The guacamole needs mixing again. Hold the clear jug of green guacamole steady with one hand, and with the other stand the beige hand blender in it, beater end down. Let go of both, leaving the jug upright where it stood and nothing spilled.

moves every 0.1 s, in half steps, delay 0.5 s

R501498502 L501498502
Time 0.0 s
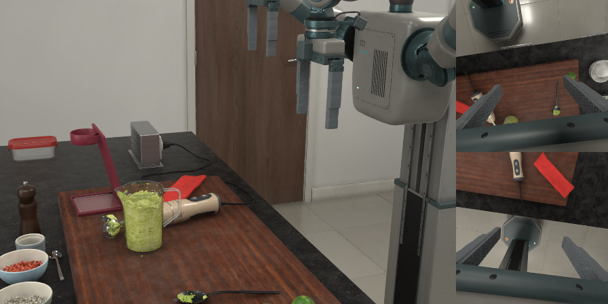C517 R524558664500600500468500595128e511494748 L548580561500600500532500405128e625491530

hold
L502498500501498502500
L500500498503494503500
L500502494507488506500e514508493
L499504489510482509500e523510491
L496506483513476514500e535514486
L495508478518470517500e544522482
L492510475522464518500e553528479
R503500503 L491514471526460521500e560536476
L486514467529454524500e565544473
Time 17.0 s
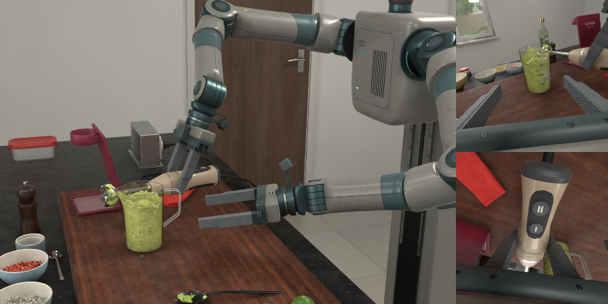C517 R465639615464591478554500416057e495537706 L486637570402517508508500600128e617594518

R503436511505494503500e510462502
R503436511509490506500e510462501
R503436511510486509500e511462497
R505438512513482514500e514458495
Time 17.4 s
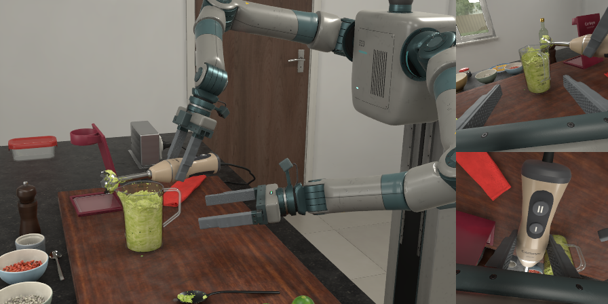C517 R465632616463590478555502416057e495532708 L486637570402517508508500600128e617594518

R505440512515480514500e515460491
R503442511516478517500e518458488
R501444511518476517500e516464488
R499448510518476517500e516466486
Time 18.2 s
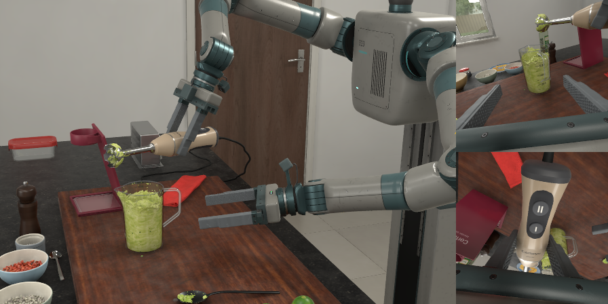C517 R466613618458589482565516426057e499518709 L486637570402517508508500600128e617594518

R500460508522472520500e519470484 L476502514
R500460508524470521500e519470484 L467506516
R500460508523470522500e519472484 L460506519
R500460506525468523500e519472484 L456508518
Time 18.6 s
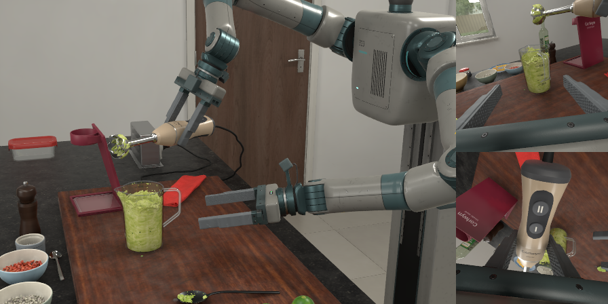C517 R465607619452586484572529437057e502512708 L486637570402517508508500600128e617594518

R500462506525468523500e519474484 L454508517
R499462506525470523500e518474486 L453508515
R499462504523470522500e518474488 L453506515
R499464504523470522500e518476488 L453506513
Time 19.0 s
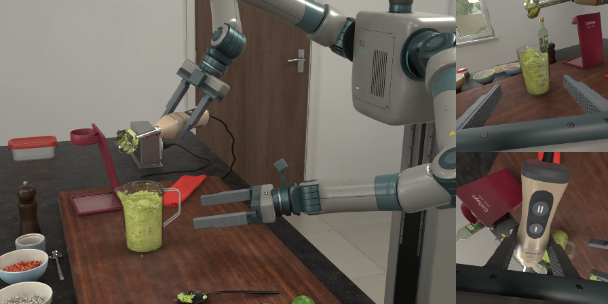C517 R464601620445582486577543453057e504507706 L483637572402517508508500600128e614596520

R498462501524470521500e519474488 L453506513500500500500
R498464500524470521500e519476488 L451508512
R498462500524470521500e517478490 L451508512
R496462499521470522500e514480493 L451508512
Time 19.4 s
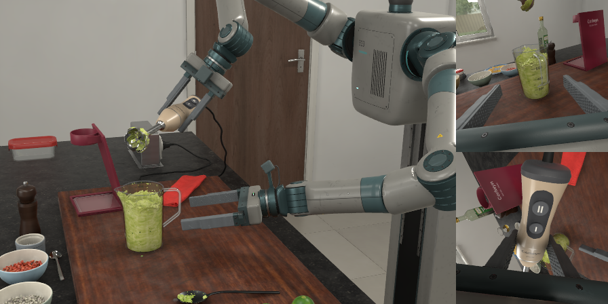C517 R464596621438577486577558473057e507502704 L475639574402517508508500600128e607598522

R496464499521472522500e504492501 L452506510
R495464497521472522500e496504507 L452506510
R493464496523472522500e496504507 L450506510
R491464494523470522500e501498504 L448506509
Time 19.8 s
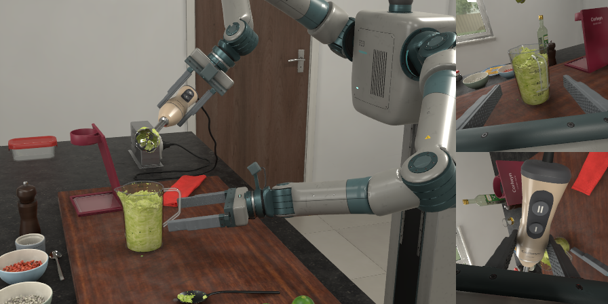C517 R463592620432571484573568493057e510498703 L468641575402517508508500600128e601600526

R491466494521470522500e506492501 L449506507
R493468494520474520500e498500508 L455506507
R495472495516478517500e488512513 L462504505
R497476497513482514500 L469502507
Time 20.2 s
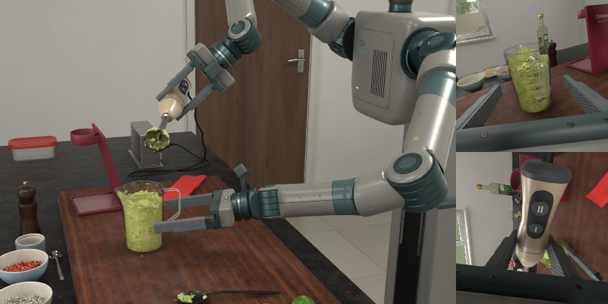C517 R462587619427565481564576512057e512495703 L460642576402517508508500600128e595602529

R498482500510486511500 L476500506
R500486502506490508500
L493498502
hold
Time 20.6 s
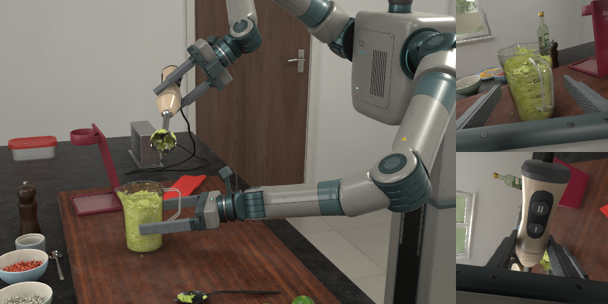C517 R460583618423559476552580531057e512495705 L452644577402517508508500600128e589603533

hold
hold
hold
hold
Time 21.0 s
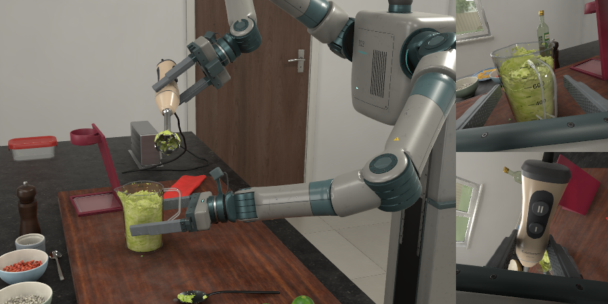C517 R459580617422556473544580540057e511496707 L447645578402517508508500600128e585604536

hold
R505492505
hold
hold
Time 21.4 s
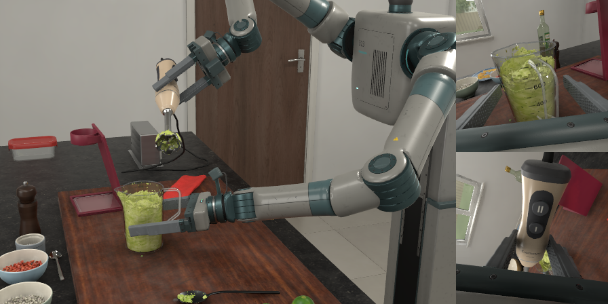C517 R459580617422556473543581541057e511496707 L447645578402517508508500600128e585604536

hold
L503496503500500500486
L503496505500500500473
hold
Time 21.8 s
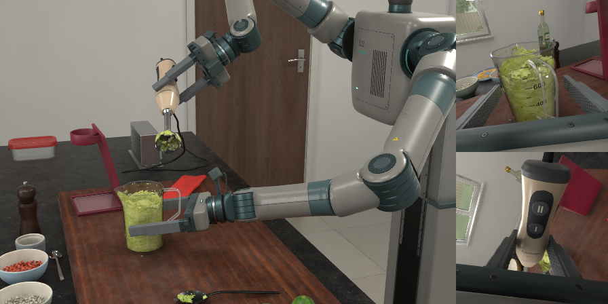C517 R459580617422556473543580541057e511496707 L446645578402517508508500600128e585604536

hold
L503496505
L503496505500500500492
hold
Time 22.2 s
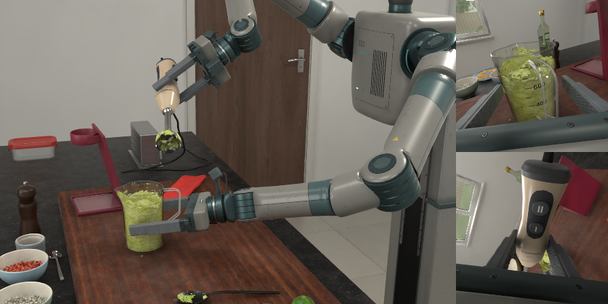C517 R459580617422556473543581541057e511495707 L447645578402517508508500600122e585604536

L503496505500500500497
hold
L503496505500500500490
L503496505500500500490
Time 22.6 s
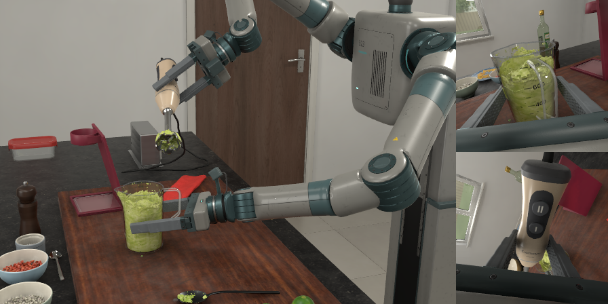C517 R459580617422556473543581541057e511495707 L447645578402517508508500600101e585604536

L503496505500500500490
hold
hold
hold
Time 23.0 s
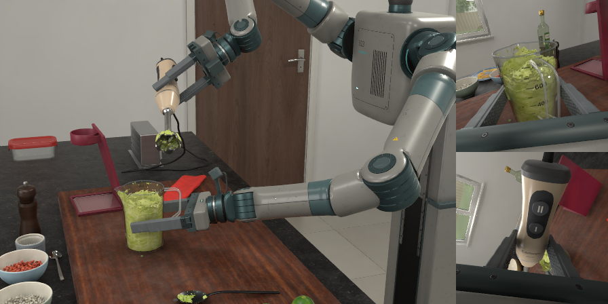C517 R459580617422556473543580541057e511495707 L447645578402517508508500600094e585604536

R501490502503498503500
R500488500507494506500
R499484498510490509500
R499482496512486511500
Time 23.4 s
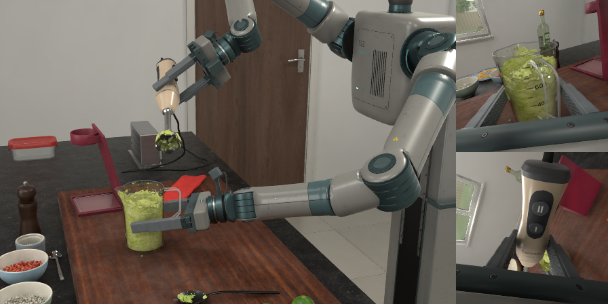C517 R459580617422556473543580541057e511495707 L447645578402517508508500600093e585604536

R496478493515482514500
R495474488516478517500e495504505
R491470485518476517500e487514511
R488470482520474520500
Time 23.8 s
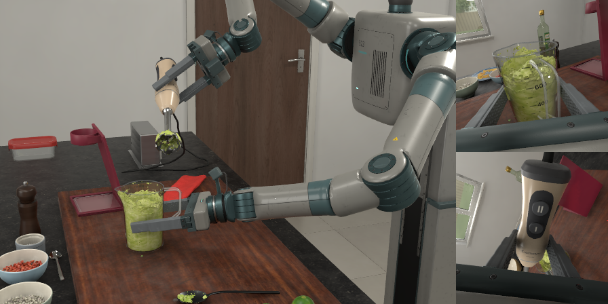C517 R459580617422556473543580541057e511495707 L447645578402517508508500600093e585604536

R486470482520474520500
R487472478520474520500
R489472477520474520500e493508502
R490474475520474520500e486520507
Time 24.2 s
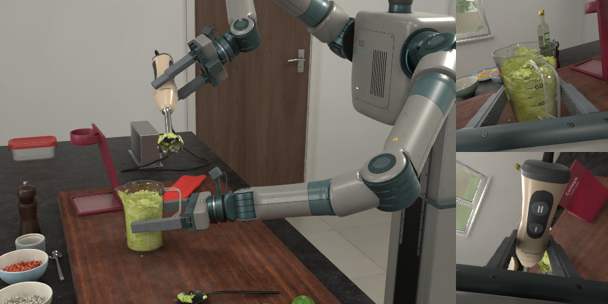C517 R458578615421553469533579551057e512494707 L447645578402517508508500600093e585604536

R490478475520474520500e486520507
R488478476518472519500
R489480477520472520500e489518503
R492484475520472520500e482526506
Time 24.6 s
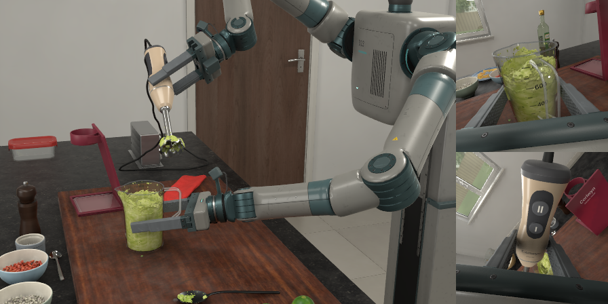C517 R455574612421549464518576563057e511495708 L447645578402517508508500600093e585604536

R492488473519474521500e484524500
R491490469519474521500
R491488465519472521500e490522491
R493490461520472520500e486528492
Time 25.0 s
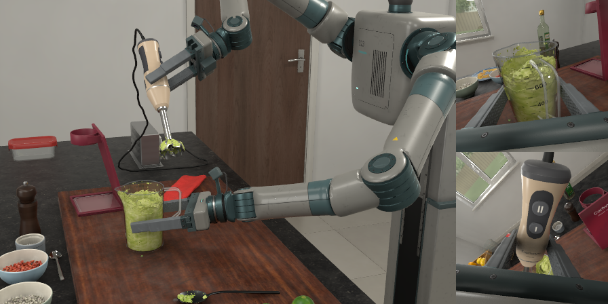C517 R453571607422545457501569572057e510497709 L447645578402517508508500600093e585604536

R493490461520472520500e486528492
R493490461520472520500e486530490
R496490458519472521500e487532488
R498492458519472521500e490528483
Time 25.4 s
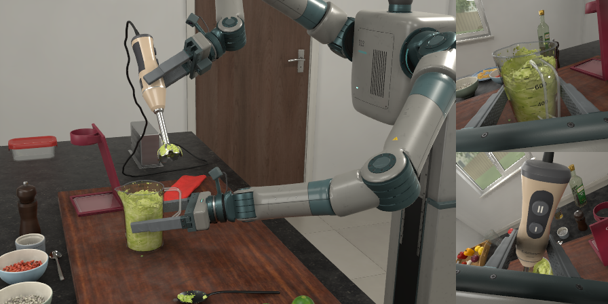C517 R451570603424543452485561577057e508499710 L447645578402517508508500600093e585604536

R498492458519472521500e490528483
R498492458519472521500e489528485
R500492459520472520500e487532486
R502492461520472520500e487532486
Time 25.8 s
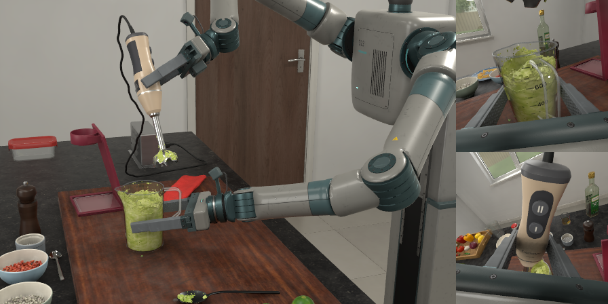C517 R449570595428541444466549580057e506502709 L447645578402517508508500600093e585604536

R503496464519472521500
R505498466519470521500e494520482
R506504469519472521500e492526482
R506508470518474519500e490530483
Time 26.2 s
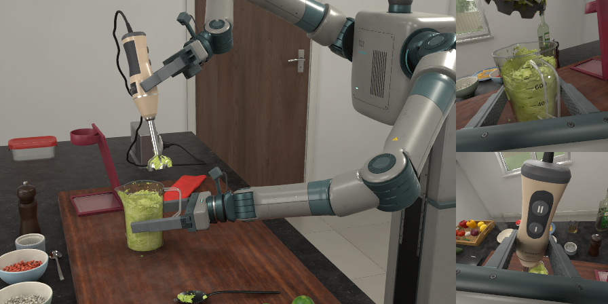C517 R448570589432540439451537579057e505506707 L447645578402517508508500600093e585604536

R505508474516478517500e492530483
R505506479515480514500e494524484
R506506485511482513500
R505504487510484511500
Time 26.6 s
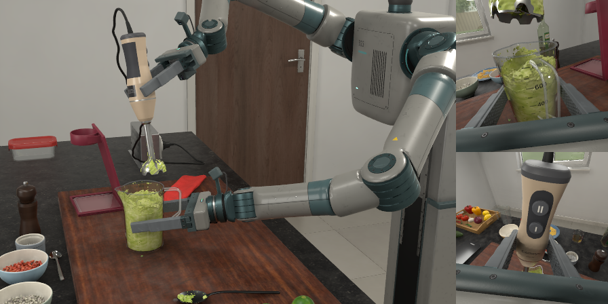C517 R448570581438540433434521573057e504509705 L447645578402517508508500600093e585604536

R506502491506488508500e495518488
R506500493506492508500e496518491
R505498497503494505500e495516495
hold
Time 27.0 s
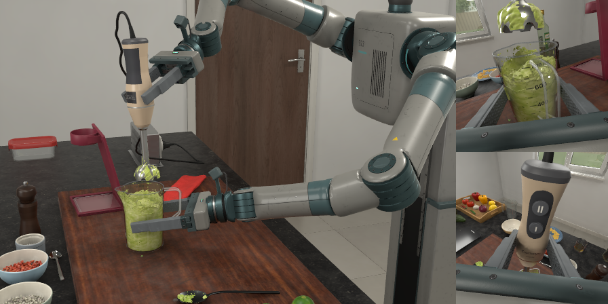C517 R448572577443542429425509566057e503512703 L447645578402517508508500600093e585604536

hold
hold
hold
hold
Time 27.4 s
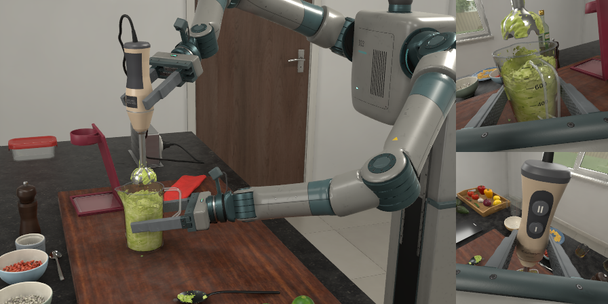C517 R448574574446543427420501560057e502514702 L447645578402517508508500600093e585604536

hold
R505496505
R505498505
R505504505
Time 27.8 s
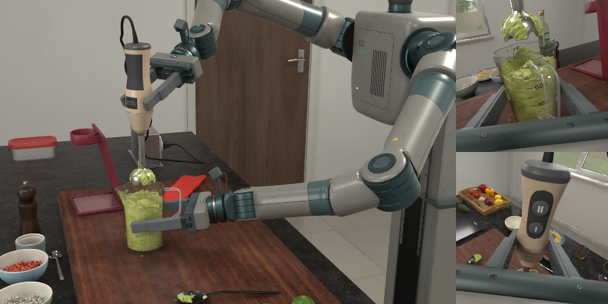C517 R449574573447543427419499558057e502515702 L447645578402517508508500600093e585604536

R503506505
R503512505
R503514505
R503518505
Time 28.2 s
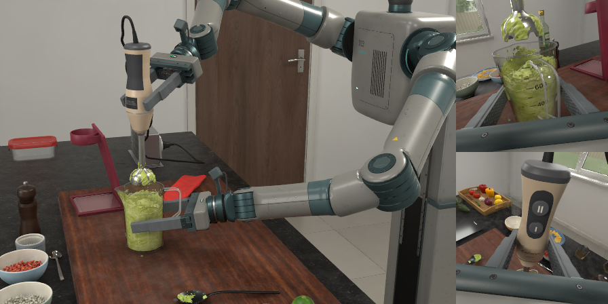C517 R449574573447543427419499558057e502515702 L447645578402517508508500600093e585604536

R505520505
R505520505
R505518505
R503518505
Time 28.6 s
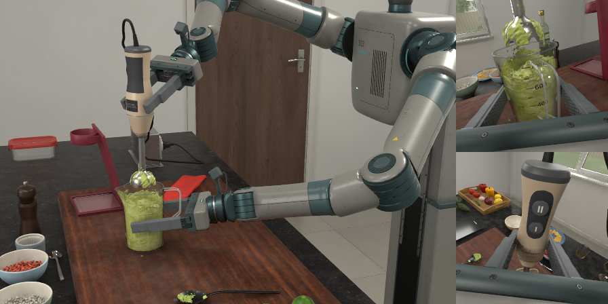C517 R449576573447543427419499558057e501517702 L447645578402517508508500600093e585604536

R503520505
R503520505
R503520505
R505520505
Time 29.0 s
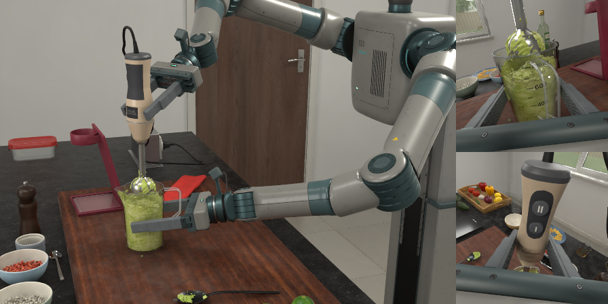C517 R449580573447543427419499558057e500520702 L447645578402517508508500600093e585604536

R505518505
R505518505
R505520505
R503520505
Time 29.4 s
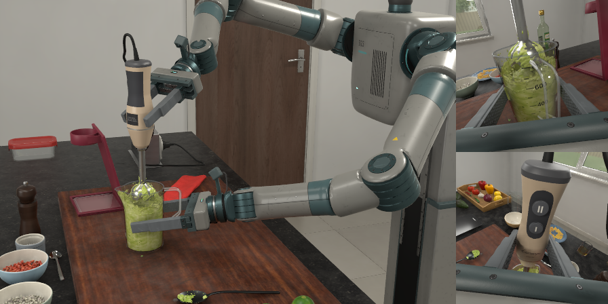C517 R449584573447543427419499558057e499524702 L447645578402517508508500600093e585604536

R503518505
R503518505
R505520505
R505520505
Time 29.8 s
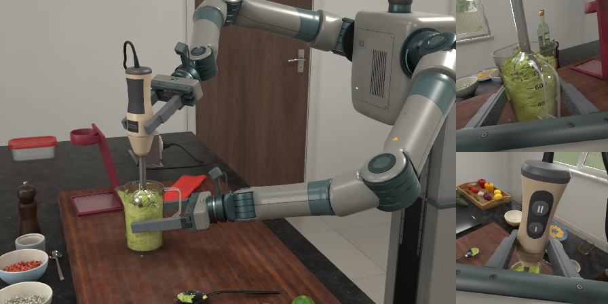C517 R449588573447543427419499558057e498528702 L447645578402517508508500600093e585604536

R503520505498500500500
R503520505
R503520505
R505518503
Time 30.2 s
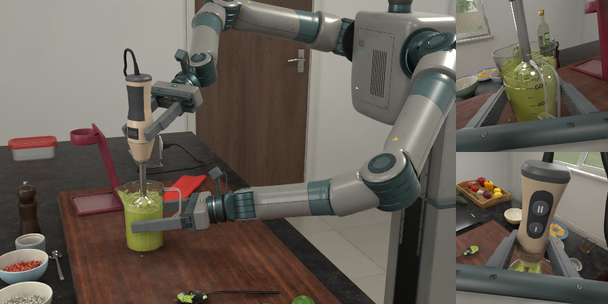C517 R449592574447543427419499558057e497531702 L447645578402517508508500600093e585604536

R505518503
R505520503
R505520505
R505520505
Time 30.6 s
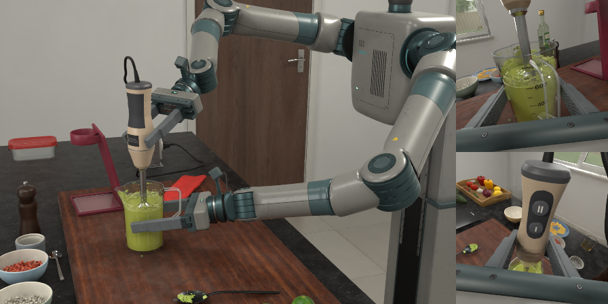C517 R449596574447543426419500558057e496536702 L447645578402517508508500600093e585604536

R505520505
R503520505
R503518505
R503518505e498532500
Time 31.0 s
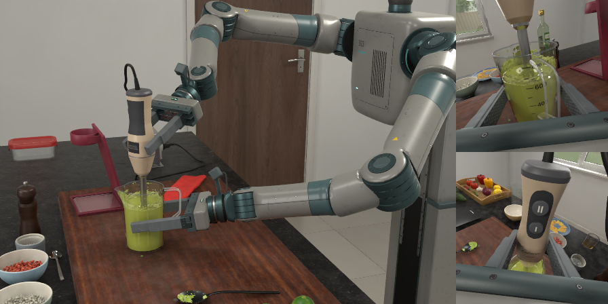C517 R449600574447543426419500558057e495539702 L447645578402517508508500600093e585604536

R503516505e498538500 Le495504505
R503512505
R503508505
R503504505
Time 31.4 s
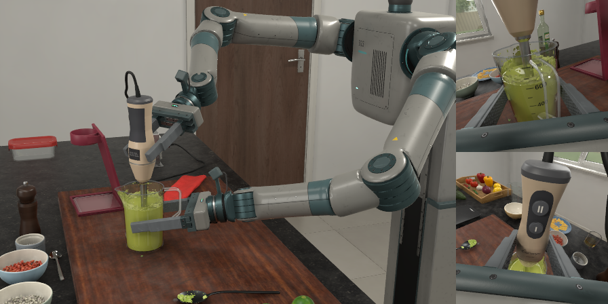C517 R449604574447543426419500558057e495543702 L447645578402517508508500600093e585604536

R503502505
hold
hold
hold
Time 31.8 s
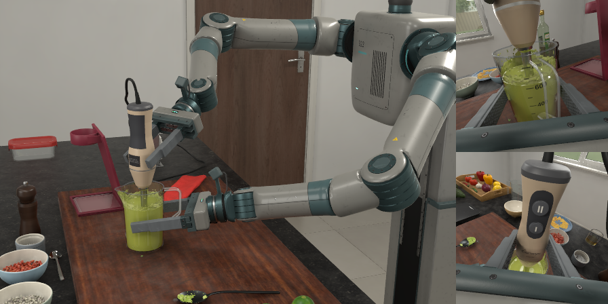C517 R449608574447543426419500558057e494548703 L447645578402517508508500600093e585604536

hold
hold
hold
hold
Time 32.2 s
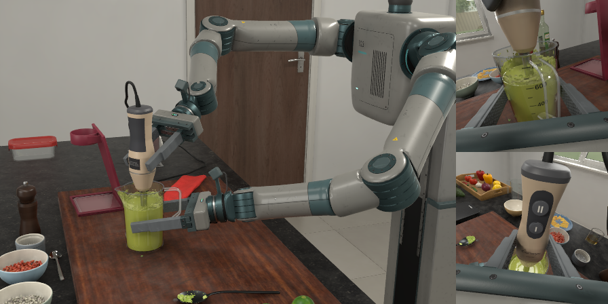C517 R449610574447543426419500558057e494550703 L447645578402517508508500600093e585604536

hold
hold
hold
R503494505
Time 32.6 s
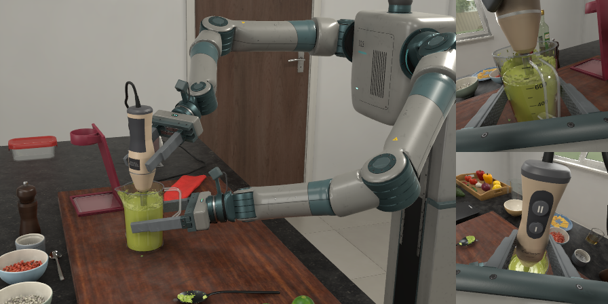C517 R449610574447543426419500558057e494550703 L447645578402517508508500600093e585604536

R503496505
R503498505
hold
R503498503
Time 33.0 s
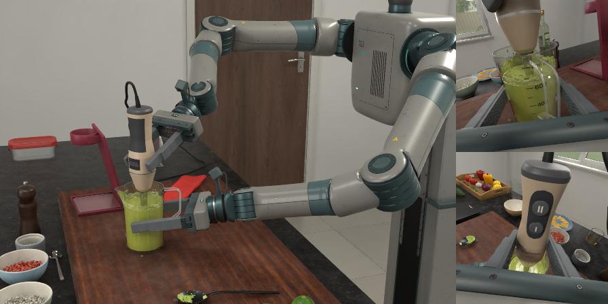C517 R449610574447543426419500558057e494550703 L447645578402517508508500600093e585604536

hold
R503498503
hold
R503498505
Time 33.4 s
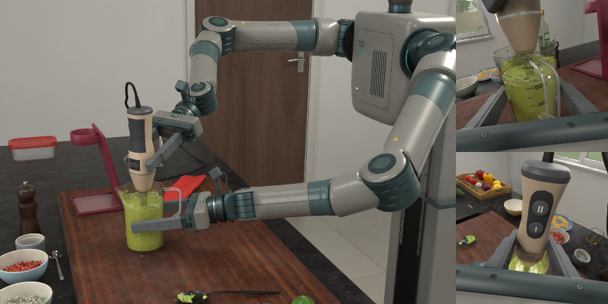C517 R449610574447543426419500558057e494550703 L447645578402517508508500600093e585604536

hold
R503498505
hold
R503496503
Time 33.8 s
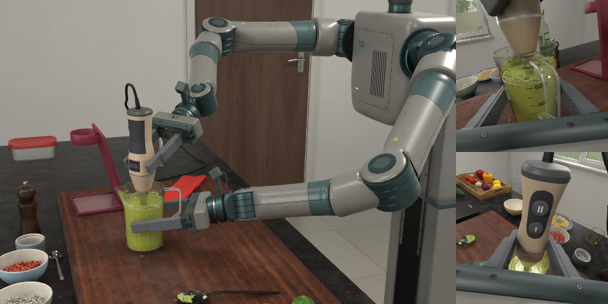C517 R449611574447543426419500558057e494551703 L447645578402517508508500600093e585604536

R503496503
R503496503
R503496505
R503496505
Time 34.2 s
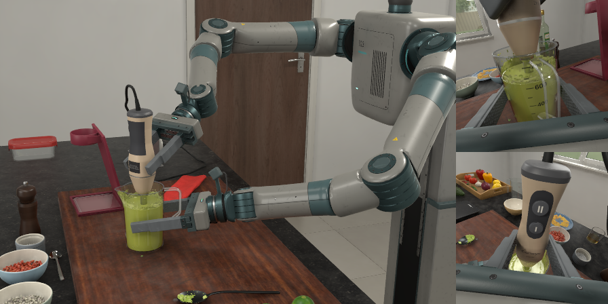C517 R449612574448543426419500558057e494551703 L447645578402517508508500600093e585604536

R503496505
R503498505
hold
R503498505
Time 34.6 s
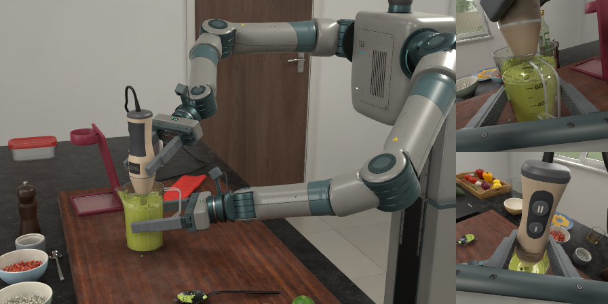C517 R449612574448543426419500558057e494552703 L447645578402517508508500600093e585604536

R503498505
R503498503
R503498503
R503498503
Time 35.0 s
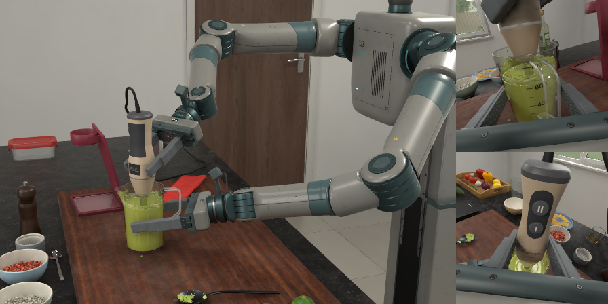C517 R449613574448543426419500558057e494552703 L447645578402517508508500600093e585604536

hold
R503500505
hold
R503502503
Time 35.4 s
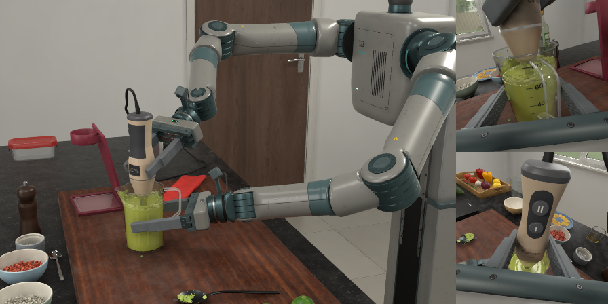C517 R449614574447543426419500558057e494553703 L447645578402517508508500600093e585604536

R503494503
hold
hold
hold
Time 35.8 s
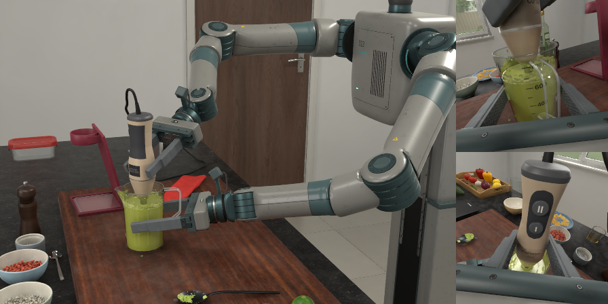C517 R449614574447542426419500558057e494553703 L447645578402517508508500600093e585604536

hold
hold
hold
hold
